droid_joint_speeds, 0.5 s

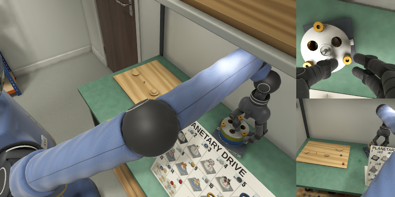R joints 138 30 -148 71 -78 46 -166, 875 -468 115, 1 -1 -100, 18 -98 1, 28, tips 0 -26 176, 15 25 178, -15 24 178. Torso joints 341. Base. Camera 293 -747 844, 34 62 -71, 87 -49 -2

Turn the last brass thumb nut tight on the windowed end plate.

[0.00, 0.00, 0.00, 0.00, 0.00, -0.01, -0.05, 0.88, 0.000, 0.018, -0.002, 0.000, -0.018, -0.006, 0.000, 0.000, 0.000, 0.000, 0.000, 0.000, 0.000]
